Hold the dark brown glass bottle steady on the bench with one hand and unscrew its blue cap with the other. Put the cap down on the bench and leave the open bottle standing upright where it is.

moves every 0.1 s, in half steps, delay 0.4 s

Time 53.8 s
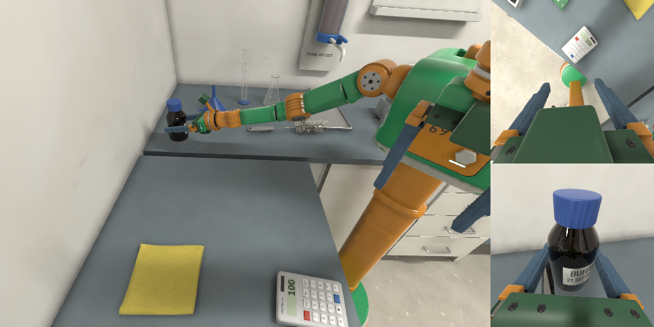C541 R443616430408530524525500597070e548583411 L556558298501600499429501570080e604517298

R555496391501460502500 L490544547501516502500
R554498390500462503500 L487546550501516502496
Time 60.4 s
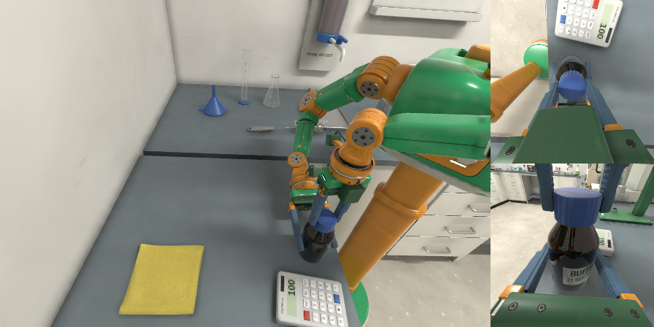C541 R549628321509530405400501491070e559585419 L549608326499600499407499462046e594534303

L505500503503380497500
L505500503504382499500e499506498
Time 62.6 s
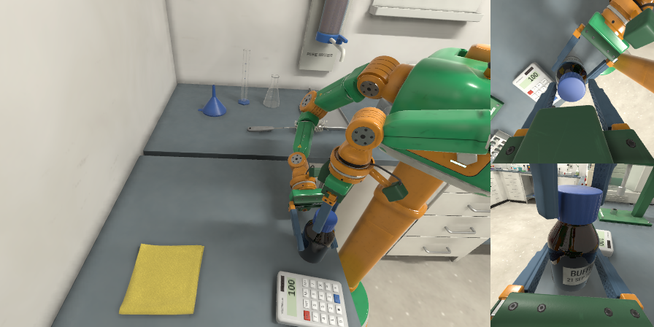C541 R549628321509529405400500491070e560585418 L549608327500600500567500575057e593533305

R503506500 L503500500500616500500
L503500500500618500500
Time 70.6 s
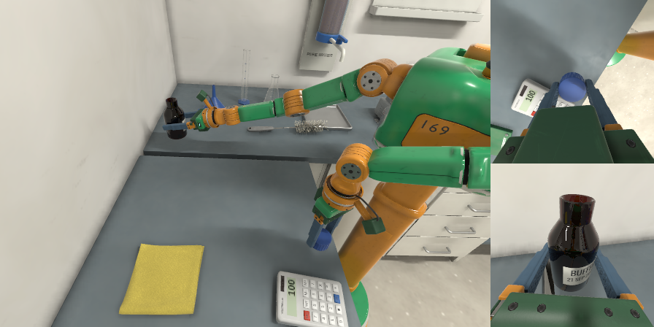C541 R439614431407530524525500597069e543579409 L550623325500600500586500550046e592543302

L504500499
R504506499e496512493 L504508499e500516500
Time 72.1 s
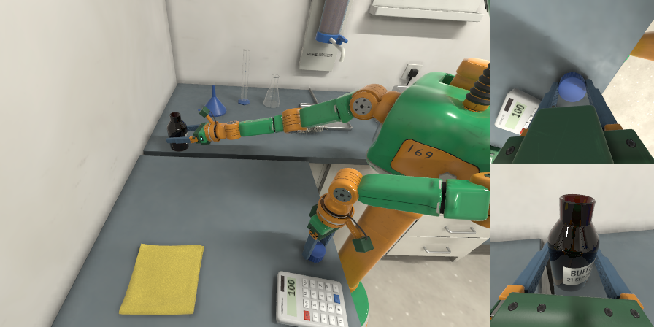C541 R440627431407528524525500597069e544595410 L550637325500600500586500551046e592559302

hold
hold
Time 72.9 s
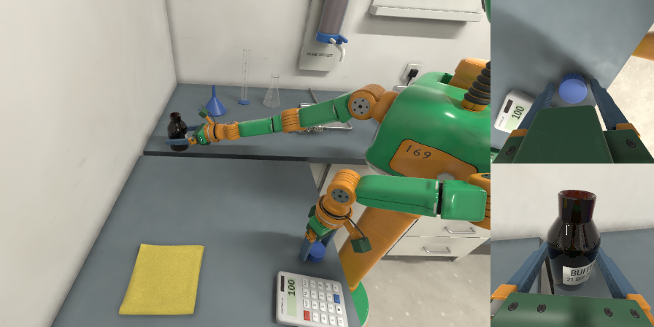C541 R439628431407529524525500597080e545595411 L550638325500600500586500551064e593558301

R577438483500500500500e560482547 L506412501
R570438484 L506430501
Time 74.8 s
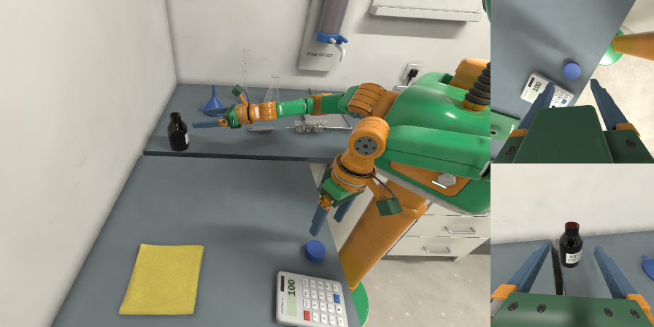C541 R465605424407529524525500597080e568589430 L550611325500600500586500551064e596544301

done
